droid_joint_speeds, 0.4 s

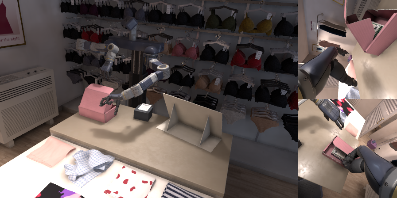R joints 13 109 -83 98 81 -92 84, 436 25 263, -14 -1 -99, 99 2 -14, 0, tips 15 45 123, 24 51 125, 6 51 124, -9 41 57, -22 41 52. L joints 40 87 -104 50 -21 53 61, 676 190 153, 52 -25 -82, 4 96 -27, 96, tips 15 12 123, 24 -106 124, 7 -106 125, -10 -40 66, -21 -39 60. Torso joints 615. Base. Camera 1718 935 820, -83 -36 -41, -43 90 7

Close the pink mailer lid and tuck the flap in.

[0.02, 0.00, 0.00, 0.01, 0.00, 0.00, -0.01, 1.00, 0.000, 0.000, 0.000, 0.000, 0.000, 0.000, 0.000, 0.000, 0.000, -0.002, 0.004, -0.004, -0.001, 0.002, -0.002, 0.00, 0.01, 0.00, 0.01, 0.00, -0.01, 0.01, 0.00, 0.000, 0.000, 0.000, 0.000, 0.000, 0.000, 0.000, 0.000, 0.000, 0.000, 0.000, 0.000, 0.000, 0.000, 0.000, 0.000, 0.000, 0.000, 0.000]
